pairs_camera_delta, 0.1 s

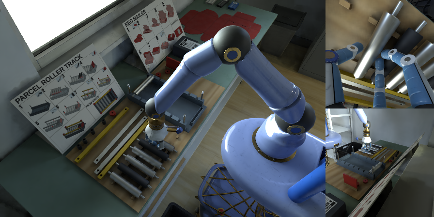R -23 151 974, 1 61 79, -56 66 -50, 28, tips 0 -43 146, 10 6 147, -10 6 147. Base. Camera 900, 0 -61 -79

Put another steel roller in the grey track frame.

position x=+1 y=+2 z=+4 rotation rx=+0.1 ry=-0.1 rz=+0.1 grip=+1 thumb thumb_x=+0 thumb_y=+0 thumb_z=+0 index index_x=+0 index_y=+0 index_z=+0 middle middle_x=+0 middle_y=+0 middle_z=+0 | base forward=+0 left=+0 turn_left=+0.0
